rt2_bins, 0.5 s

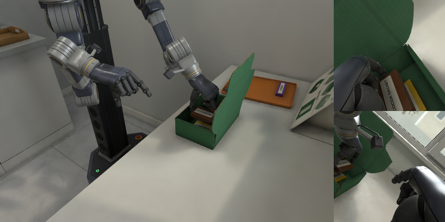R 396 -248 194, 40 15 -91, 85 31 42, 72, tips 15 -12 123, 15 106 123, 6 44 74, -10 40 66, -22 39 60. L 539 -53 79, 0 0 -100, -100 -2 0, 50, tips 15 -2 124, 15 -90 125, 6 -46 62, -11 -43 56, -22 -42 51. Base. Camera 853 -662 565, -51 64 -57, 80 60 -4

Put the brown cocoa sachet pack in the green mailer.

0 128 128 128 128 128 128 64 128 128 128 128 128 128 128 128 128 128 128 128 128 128 128 128 127 97 128 128 128 162 128 128 128 128 128 128 128 128 128 128 128 128 128 128 128 128 128 128
